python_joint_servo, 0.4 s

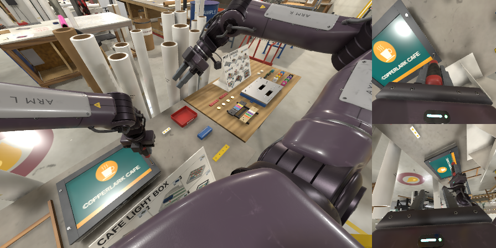R joints -26 116 35 101 -46 53 67, 511 -248 1310, 16 69 -71, -97 23 0, 47. L joints 129 -3 -132 103 -39 29 -14, 424 -27 1092, 0 0 -100, -48 -88 0, 29. Torso joints 873. Base. Head -32 50. Camera 121 -44 1579, 54 -34 -77, -53 -85 0
right.servo_j([-0.453, 2.021, 0.603, 1.755, -0.803, 0.931, 1.169])
right.gripper.move(0.047)
left.servo_j([2.252, -0.060, -2.304, 1.802, -0.680, 0.502, -0.238])
left.gripper.move(0.029)
torso.move(0.873)
base.move(0.000, 0.000, 0.000)
head.move(-0.557, 0.879)

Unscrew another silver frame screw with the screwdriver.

right.servo_j([-0.454, 2.022, 0.603, 1.754, -0.803, 0.931, 1.169])
left.servo_j([2.241, -0.063, -2.304, 1.799, -0.684, 0.494, -0.222])
left.gripper.move(0.000)
